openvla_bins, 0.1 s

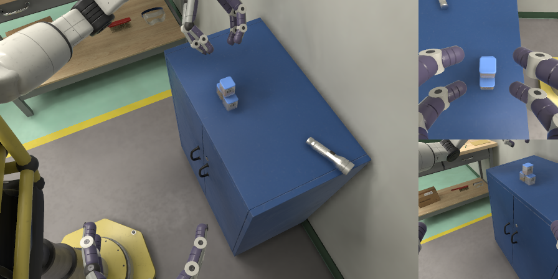R -134 214 675, -3 -75 66, 100 4 9, 202, tips 29 -117 235, 29 116 235, -29 116 235, -29 -116 235. L 33 -307 984, 31 90 31, -91 37 -20, 70, tips 29 48 234, 29 -48 235, -29 -48 235, -29 47 234. Camera 951, 0 -47 -88

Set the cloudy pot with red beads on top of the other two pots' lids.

done
